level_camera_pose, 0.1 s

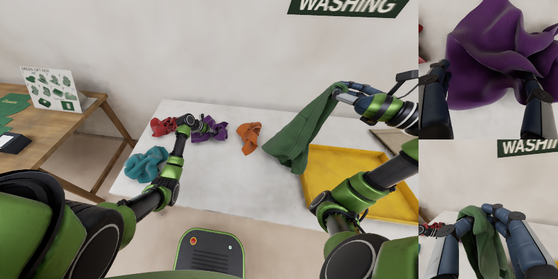R 400 250 392, -15 17 97, 99 0 15, 0, tips 0 -15 143, 12 -3 144, -12 -4 145. L -35 721 626, 7 87 49, 99 0 -14, 126, tips 0 75 146, 12 -74 147, -12 -74 147. Base. Head 8 52. Camera 760, 0 79 61, 100 0 0
R600563348485517597599500515000t500500500i500500500m500500500 L491680407507587549599500486126t500500500i500500500m500500500 B500500500 E500500

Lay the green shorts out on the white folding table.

R600562348485517597599500515000t500525486i500482489m500480487 L491682407i500499500
